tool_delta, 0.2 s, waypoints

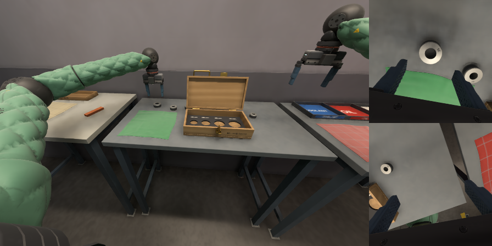R 539 162 543, 0 100 0, 96 0 -28, 110. L -184 291 745, 0 100 0, 100 0 -9, 77. Head 16 34. Camera 382, 0 57 82, 100 0 0

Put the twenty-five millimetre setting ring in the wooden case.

R500500500500500500500 L505497509500500499500 E499500
